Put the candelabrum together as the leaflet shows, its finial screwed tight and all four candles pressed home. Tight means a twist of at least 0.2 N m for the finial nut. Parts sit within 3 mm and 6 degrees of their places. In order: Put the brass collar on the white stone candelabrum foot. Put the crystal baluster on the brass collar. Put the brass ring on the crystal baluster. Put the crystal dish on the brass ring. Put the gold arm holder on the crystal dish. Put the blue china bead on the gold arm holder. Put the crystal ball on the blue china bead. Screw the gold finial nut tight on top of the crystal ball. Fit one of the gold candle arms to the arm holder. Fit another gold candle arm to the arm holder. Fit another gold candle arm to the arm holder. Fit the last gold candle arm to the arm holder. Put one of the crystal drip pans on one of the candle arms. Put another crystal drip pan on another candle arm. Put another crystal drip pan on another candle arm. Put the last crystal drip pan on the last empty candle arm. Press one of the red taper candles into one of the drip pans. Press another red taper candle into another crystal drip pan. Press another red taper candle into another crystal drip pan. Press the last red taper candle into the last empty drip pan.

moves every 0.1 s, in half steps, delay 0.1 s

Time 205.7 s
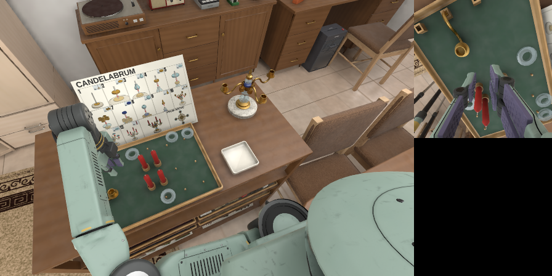C557 R424653316501600501493499600022e469613240

R427522439500462502500
R427528439500464500500
R436538445498468500500
R455544461498476502500
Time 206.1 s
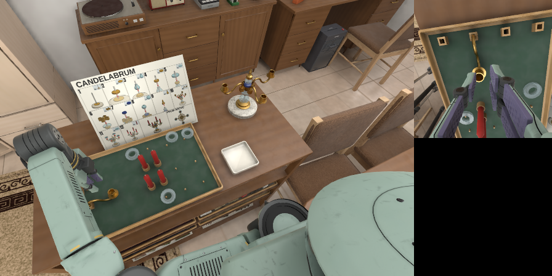C557 R409658303501600501467499594022e469616238

R476548480
R492544492500496502500
R500526500
R500510500
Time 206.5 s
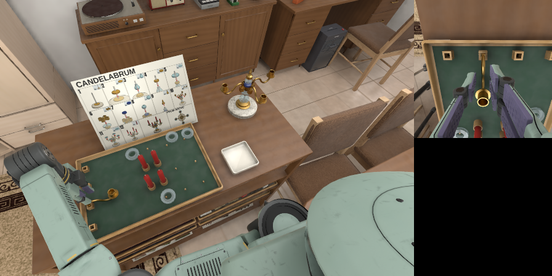C557 R405667299500600500459500591022e468620236

R500500500
hold
R500504500
R500524500
R500546500
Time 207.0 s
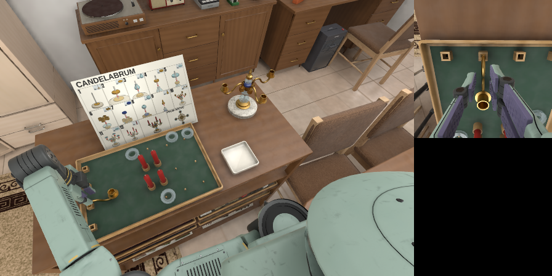C557 R405668300500600500460500591022e468620236

R500554500
R500544500
R500528500
R500514500
